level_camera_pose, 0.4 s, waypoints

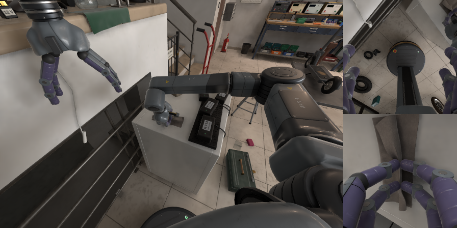R -30 555 516, 14 88 45, -27 47 -84, 0, tips 22 -8 177, 22 10 176, -22 10 176, -22 -8 177. L -261 220 329, 0 100 0, 94 0 34, 151, tips 22 88 176, 22 -88 176, -22 -88 176, -22 88 176. Head -20 45. Camera 1436, 0 71 71, 100 0 0
R493639379514588545473547416000t500500500i500500500m500500500r500500500 L435555332500600500594500534151t500500500i500500500m500500500r500500500 E500500

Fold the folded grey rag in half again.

R492640379507597523470524408020t500488499i500509500m500509500r500489499 E505498
